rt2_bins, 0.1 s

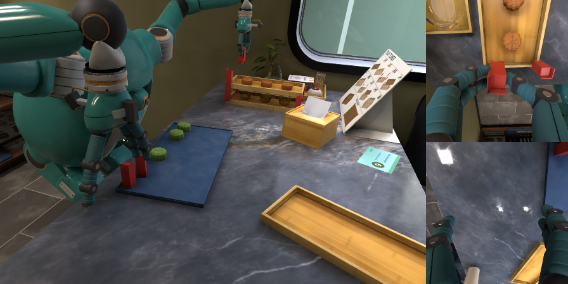R 382 -419 187, 0 0 -100, 0 100 0, 126, tips 0 -75 146, 12 74 147, -12 74 147. L 335 611 216, 2 0 -100, -7 -100 0, 19, tips 0 19 145, 12 -17 146, -12 -18 146. Base. Camera 668 -775 472, -28 84 -46, 94 33 4

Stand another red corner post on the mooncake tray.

0 128 128 128 128 128 128 0 128 128 128 128 128 128 128 128 128 124 134 115 128 129 132 246 128 128 128 128 128 128 128 128 128 128 128 128
